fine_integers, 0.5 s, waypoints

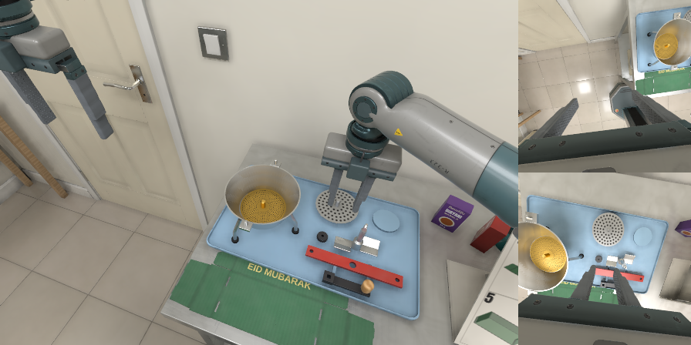R 623 -216 170, 0 0 -100, 0 -100 0, 42. L 495 296 354, 0 0 -100, 0 -100 0, 128. Base. Camera 223 -172 666, 63 24 -74, 34 -94 -2
62328,-21619,16990,-31394,-29,-22,4192,49500,29635,35413,31401,2,-30,12800,0,0,0

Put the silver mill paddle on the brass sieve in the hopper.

62493,-28114,14049,-31398,7,18,4192,49519,29664,35395,31411,2,-17,12800,-3,16,6
